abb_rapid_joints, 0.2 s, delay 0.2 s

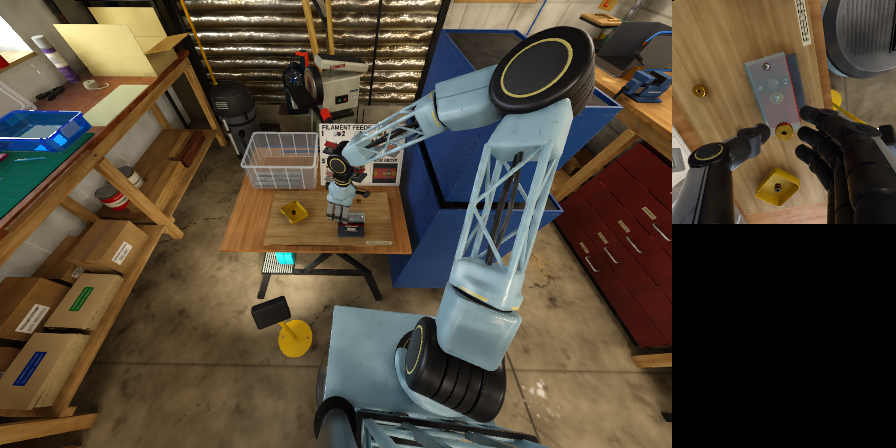R joints 16 45 54 116 -52 47 -98, 587 248 132, 0 0 -100, -98 22 0, 36, tips 0 -31 176, 30 29 178, 0 29 179, -30 28 178. Torso joints 480. Camera 11 211 870, 57 6 -82, 11 -99 0
MoveAbsJ [16.3,45.4,54.3,115.9,-52.1,47.3,-98.2], vmax, fine, tool0;
g_MoveTo 36.2;
Set_thumb [0.0,-30.7,175.8];
Set_index [30.3,28.5,178.4];
Set_middle [0.0,28.9,178.6];
Set_ring [-30.3,28.1,178.1];
Set_torso [479.9];

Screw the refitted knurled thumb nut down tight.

MoveAbsJ [17.7,46.6,56.0,116.0,-53.8,48.0,-107.2], vmax, fine, tool0;
g_MoveTo 21.1;
Set_thumb [0.0,-23.5,175.8];
Set_index [30.3,19.8,178.4];
Set_middle [0.0,19.8,178.6];
Set_ring [-30.3,20.4,178.1];
